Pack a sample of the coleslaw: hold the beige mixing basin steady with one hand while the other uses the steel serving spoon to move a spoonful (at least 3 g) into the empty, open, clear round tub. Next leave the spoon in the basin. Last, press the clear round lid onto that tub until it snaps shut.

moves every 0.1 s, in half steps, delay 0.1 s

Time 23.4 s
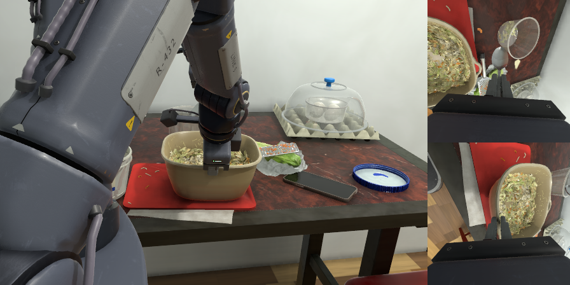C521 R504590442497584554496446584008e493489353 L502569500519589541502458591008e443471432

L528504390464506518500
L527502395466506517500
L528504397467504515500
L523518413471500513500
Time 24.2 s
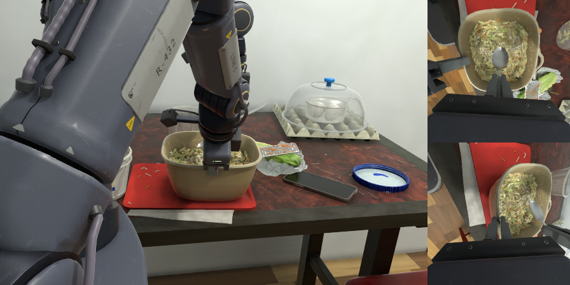C521 R504590442497584554496446584008e493489353 L511577465500600501507499600008e453474436

L502576506501484504500
L499558504501490504500
L498542501
L500526500
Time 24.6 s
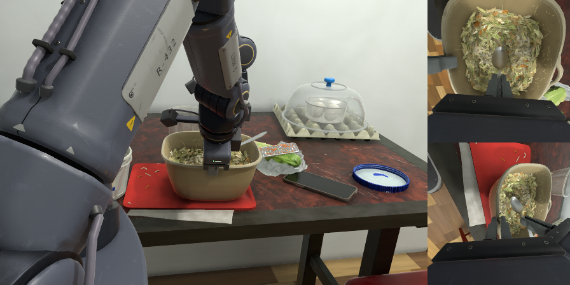C521 R504590442497584554496446584008e493489353 L512593466496600500496500600008e465478441

L499516498500500500526
hold
hold
L499498498
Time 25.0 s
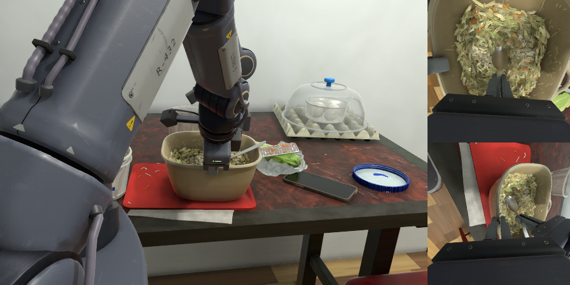C521 R504590442497584554496446584008e493489353 L512598466495600500496500600013e468480443

hold
hold
hold
hold
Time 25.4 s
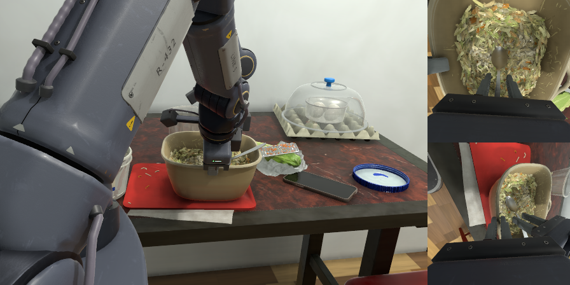C521 R504590442497584554496446584008e493489353 L512598466495600500496500600034e468480443

R499498498502500499538 L499484498
L499468498
L499446498
L496434501502498499500
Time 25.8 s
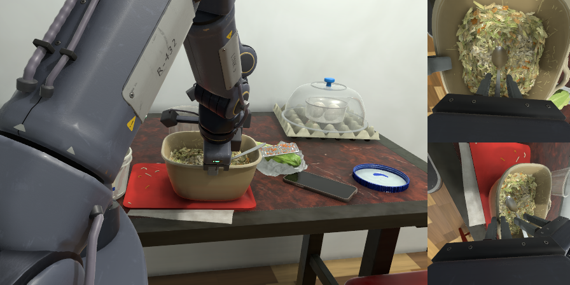C521 R504590442497584554496446584008e493489353 L512595466495600500496500600034e466479442

R498492494 L485434511507494496500
R498484488 L470446524512492492500
R499466477 L451462539517488486500
R500448466 L439476551522484483500
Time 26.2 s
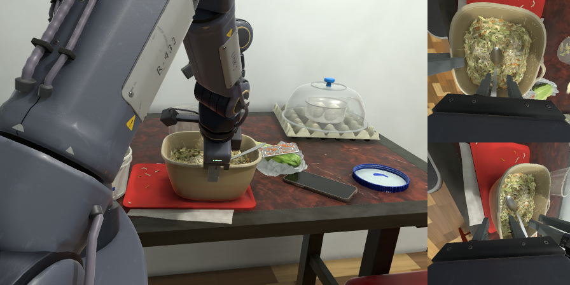C521 R504589442497584554496445584046e493488352 L509582469499600504492496600034e456474437

R498428454500502500500 L432482555525482479500
R497420444 L428484558527480479500
R493420431500502500500 L426484559527480479500
R491432419500502500500 L428486558525480479500
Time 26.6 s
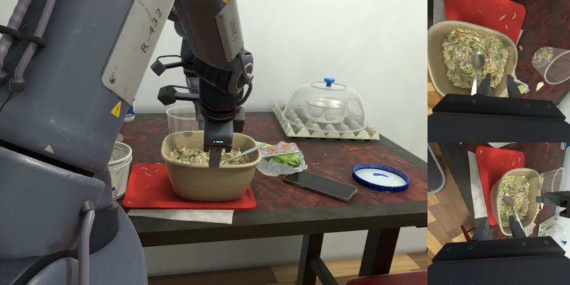C521 R504576433498584555497445584045e489479340 L496578481511597521478481596034e442471431

R489444405500504500500 L424488560521480481500
R489456399500506500500 L420494559514480485500
R488462397 L414502561503478491500
R488468403498504501500 L409508563496476495500
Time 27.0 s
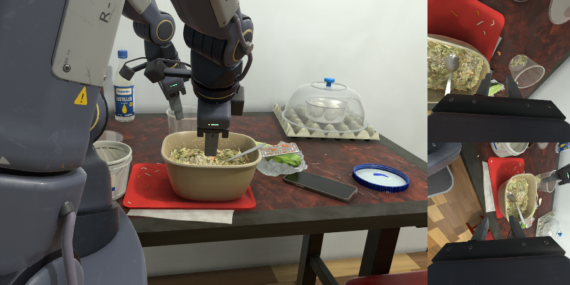C521 R502564414500583555500445583045e483470320 L480576494520591537462472588034e434470426

R492476427 L407512563492476496500
R494484449498502501500 L403512564491474497500
R498492473 L405512566489476497500
L405514566489476497500
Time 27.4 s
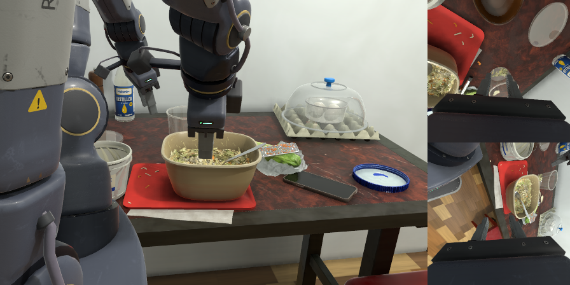C521 R500558399501584555501445584045e479467304 L461579507516592536446478581034e440471431

L405516564489476497500
L406516561489476497500
L415520556484478497500
L420528551479478494500
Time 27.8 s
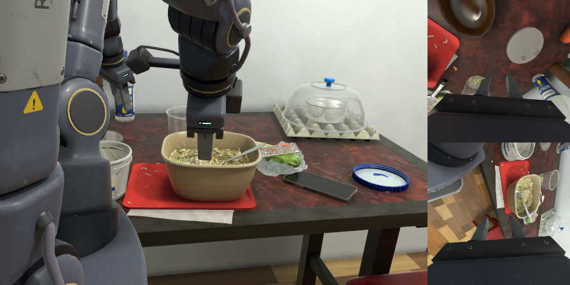C521 R500558398501584554502446584045e478467303 L441582521512595530432486572034e451478445

L425536547474480491500
L428542544472480490500
L433544540470482491500
L433546540467482489500
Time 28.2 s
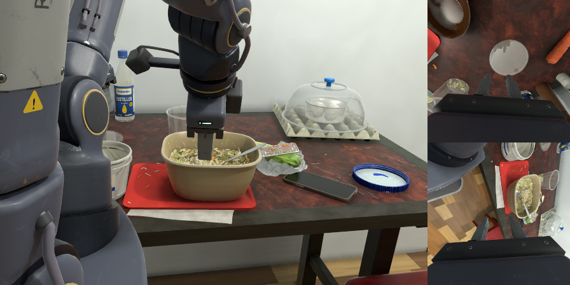C521 R500558398501584554502446584045e478467303 L425590532514598514422502562034e452494464

L438542536470484491500
L441538533472484492500
L456528527481488493500
L470518518487492493500
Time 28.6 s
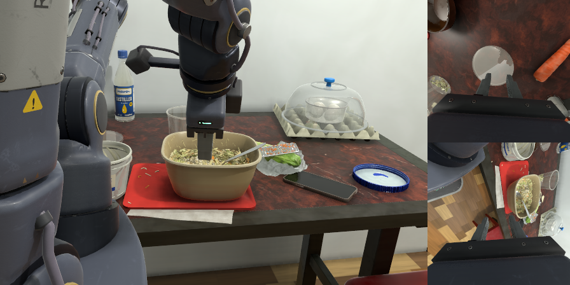C521 R500558398501584554502446584045e478467303 L412599540520598493415521549034e439519480

L486508509492496496500
hold
hold
hold
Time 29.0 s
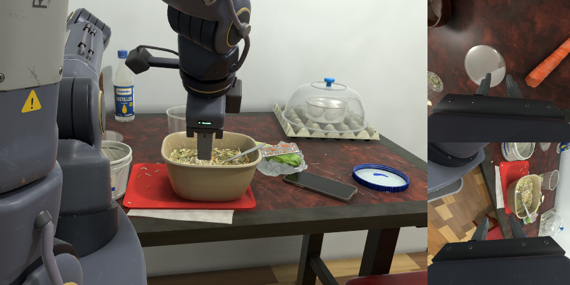C521 R500558398501584554502446584045e478467303 L408602543523596487414526544034e431530482

hold
hold
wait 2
L502508499
L502522499502500499500
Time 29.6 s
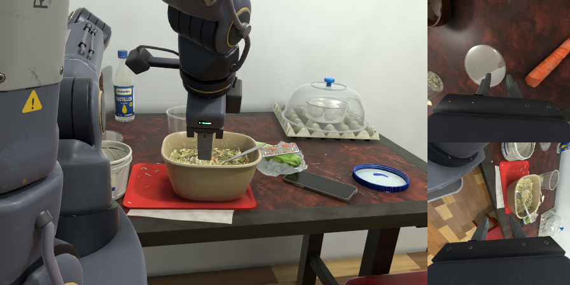C521 R500558398501584554502446584045e478467303 L408602543523597487414526544034e431530482

R500500500 L501538497
L503542497
L513534494
L522520489
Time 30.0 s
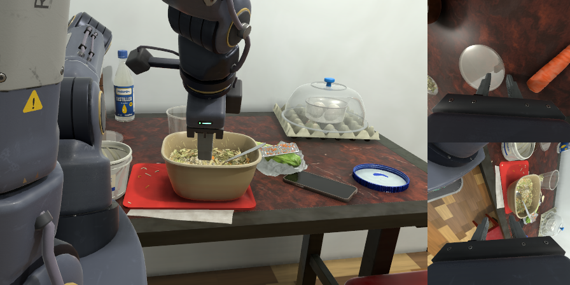C521 R500558398501584554502446584045e478467303 L409609543523597488414526545034e431533483

L537508478e547472498
L550500472
L561496468
L566496464
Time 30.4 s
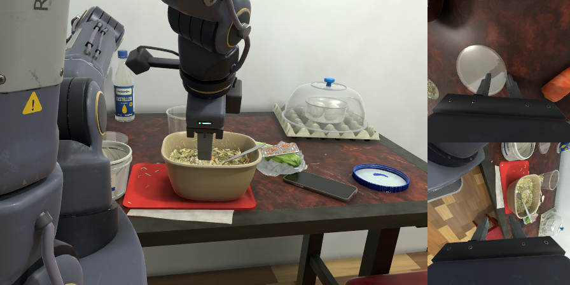C521 R500558398501584554502446584045e478467303 L416612539523597488414526545034e440528483

L568498464
L568498464500500500500
L568498464
L568496464
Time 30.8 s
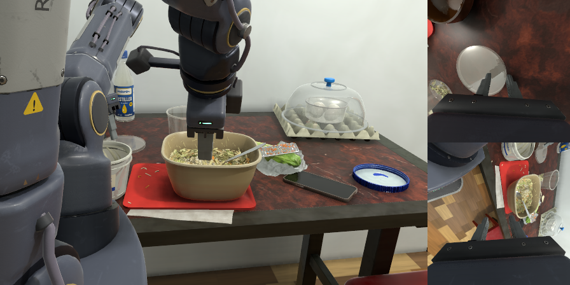C521 R500558398501584554502446584045e478467303 L430612532523597488414526545034e451518479

L566496464
L564498465
L555498470
L543498476
